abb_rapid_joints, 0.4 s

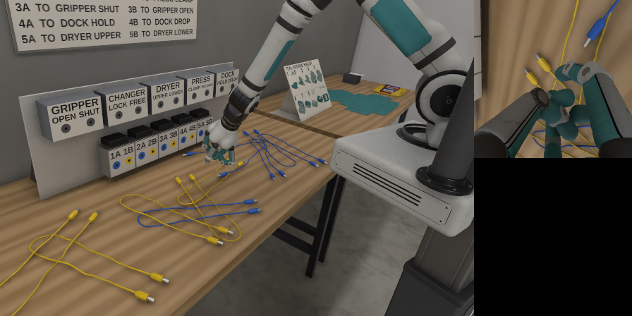R joints -30 41 113 -86 5 -48, 578 270 98, 42 13 -90, -88 32 -36, 33, tips 0 29 99, 18 -6 147, 16 22 108, -11 15 147, 14 5 118. Torso joints 784. Base. Camera -252 791 593, 71 -54 -45, -57 -82 9
MoveAbsJ [-29.8,41.2,112.8,-86.3,5.5,-48.2], vmax, fine, tool0;
g_MoveTo 33.3;
Set_thumb [0.0,28.5,98.8];
Set_index [17.6,-6.0,146.5];
Set_middle [15.8,22.1,108.1];
Set_ring [-11.1,14.5,146.7];
Set_little [14.3,4.7,118.5];
Set_torso [784.1];
Set_base [0.0,0.0,0.0];

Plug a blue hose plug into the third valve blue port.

MoveAbsJ [-39.8,48.7,105.2,-79.9,20.3,-25.3], vmax, fine, tool0;
g_MoveTo 32.9;
Set_thumb [0.0,27.9,100.4];
Set_index [17.5,-5.9,146.6];
Set_middle [15.6,22.2,108.2];
Set_ring [-10.9,14.5,146.7];
Set_little [15.6,5.4,116.4];
